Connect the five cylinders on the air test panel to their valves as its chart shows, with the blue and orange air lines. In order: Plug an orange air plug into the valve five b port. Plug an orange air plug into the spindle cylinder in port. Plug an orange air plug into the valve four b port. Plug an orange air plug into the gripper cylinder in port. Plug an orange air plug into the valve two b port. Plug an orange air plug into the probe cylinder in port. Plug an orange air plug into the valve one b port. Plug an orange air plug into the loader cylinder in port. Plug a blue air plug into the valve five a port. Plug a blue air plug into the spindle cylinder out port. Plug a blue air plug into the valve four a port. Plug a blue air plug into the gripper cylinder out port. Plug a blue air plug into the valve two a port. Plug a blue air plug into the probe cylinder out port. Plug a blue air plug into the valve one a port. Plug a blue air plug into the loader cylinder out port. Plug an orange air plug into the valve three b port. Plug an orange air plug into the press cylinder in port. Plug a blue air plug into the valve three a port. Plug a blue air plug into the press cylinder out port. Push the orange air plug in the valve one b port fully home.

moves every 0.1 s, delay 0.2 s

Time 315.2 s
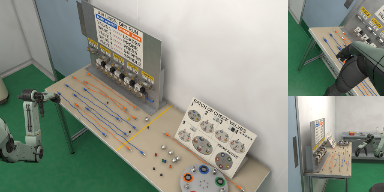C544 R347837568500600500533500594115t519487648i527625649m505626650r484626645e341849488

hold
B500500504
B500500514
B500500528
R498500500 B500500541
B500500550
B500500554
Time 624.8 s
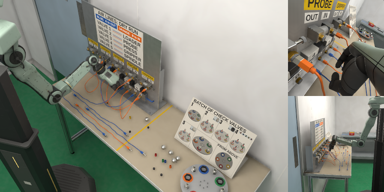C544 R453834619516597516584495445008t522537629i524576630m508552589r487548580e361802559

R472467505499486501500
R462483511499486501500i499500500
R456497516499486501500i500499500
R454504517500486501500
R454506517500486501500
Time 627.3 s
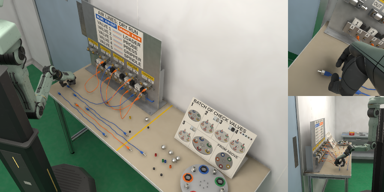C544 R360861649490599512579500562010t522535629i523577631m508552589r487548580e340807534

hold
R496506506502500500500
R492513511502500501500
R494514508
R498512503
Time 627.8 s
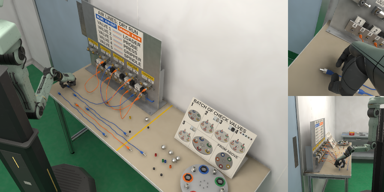C544 R359865651490599513578500563010t522535629i523577631m508552589r487548580e340807536

R500509500501500500500
R500506499
R500504499
hold
hold
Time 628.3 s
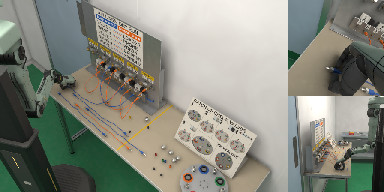C544 R358870652489598514578500562010t522535629i523577631m508552589r487548580e340807536

Rt500503500i500496500
Rt501504500i501495500
Rt500504500
Ri501495500
Ri500495500
Rt500501500i500495500
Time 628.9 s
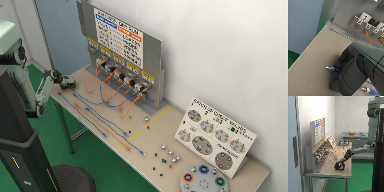C544 R358870652489598514578500562004t522539628i524573631m508552589r487548580e340807536

Rt500498500i500499500
R500501500t501505497i501494496m500500499r500500499
Rt502512494i503488493m500500496r500500496
Rt502518491i503484490
R500498500m500500496r500500496
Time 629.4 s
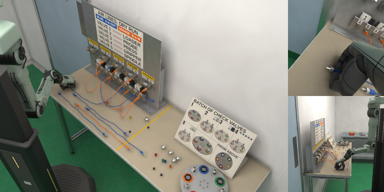C544 R358870652489598514578500562002t522540628i525569630m508552589r487548579e340807536

R500496500t502517492i501485492m500500496r500500497
R501492500t502518492i499485492m500500496r500500497
R503488498t502514494i499488494m500500496r500500497
R504487496t502509496i500491495m500500496r500501497
R503487497t502506497i500493496m500500496r500501497
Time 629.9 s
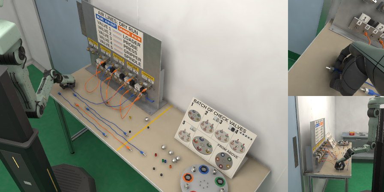C544 R358868652489598514578500562000t522542628i525568630m508552582r487549573e340807535

R502490498m500500497r500501497
R501496499m500501497r500501497
hold
hold
R501490500500502500500t501509496i502491496m500501500r500502499
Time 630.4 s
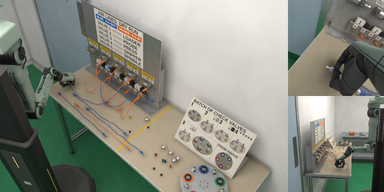C544 R359863651489598514578500562000t523542628i525568630m508553576r487550568e340807534

R503479500500504500500t501510496i502490495
R509472499500506500500t501511495
R514468498499508500500t501513494i502488493
R520462497499510501500t502514493i503486492
R524456497500511501500t502516492i503484491
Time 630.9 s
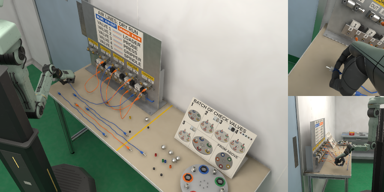C544 R362853651490598515582499557000t523542628i525567631m508554576r487552567e340807536

R525454496500512500500t502518491i504483489
R525454496499512500500t502518490i503482488
R526455497499512501500t502519490i503481488
R526455497499512501500
R526455496499512500500
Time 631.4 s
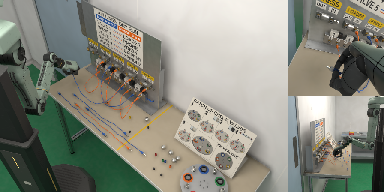C544 R374831649492598517592501540000t523542628i525567631m508554576r487552567e341807543

R528456494499513500500
R532462489500513499500
R537470484500513497500
R540481478500513497500
R542491473500512498500
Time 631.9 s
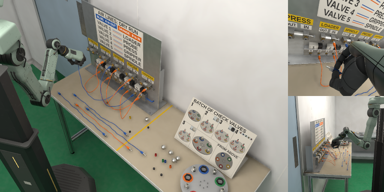C544 R391807644496598520599501515000t523543628i525567631m508554576r487552567e347804560

R543499470500512499500
R543504469499512501500
R543505469500512502500
R542505470500512502500
R542506470500512502500
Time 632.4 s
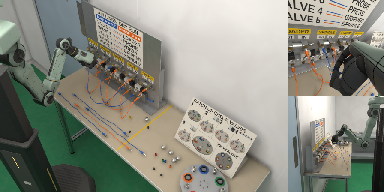C544 R415804629501598520600501492000t523543628i525567631m508554576r487552567e353804557

R542506469500512502500
R541506469500512501500
R541505469500513499500
R541506470500513499500
R542505470500512499500
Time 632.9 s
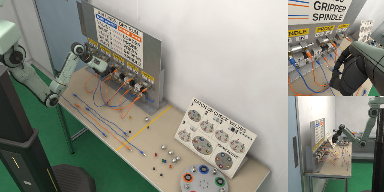C544 R438807612501598521595506470000t523543628i525567631m508554576r487552567e361803556

R542505469500512500500
R542506470500512500500
R543507471500512499500
R542508474500513499500
R543512484500513499500
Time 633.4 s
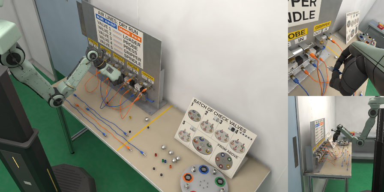C544 R461810595505598521586507449000t523543628i525567631m508554576r487552567e371800555

R542517496500512499500
R534519510500510499500
R524518518500509499500
R516514518500506499500
R511510514500503499500
